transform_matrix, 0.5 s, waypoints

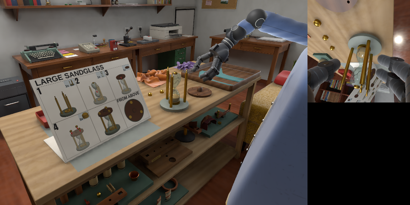R 576 -313 167, 38 57 -73, -90 41 -15, 71, tips 0 -48 176, 15 46 178, -15 46 178. Base. Camera 25 578 493, 63 -64 -44, -71 -70 -1
matrix: -0.212 -0.900 0.380 0.576 -0.712 0.408 0.571 -0.313 -0.669 -0.150 -0.728 0.167; gripper: 0.071; thumb: 0.000 -0.048 0.176; index: 0.015 0.046 0.178; middle: -0.015 0.046 0.178
base: 0.000 0.000 0.000

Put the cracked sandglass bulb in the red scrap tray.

matrix: -0.274 -0.838 0.472 0.609 -0.419 0.546 0.725 -0.219 -0.865 0.001 -0.501 0.157; gripper: 0.072
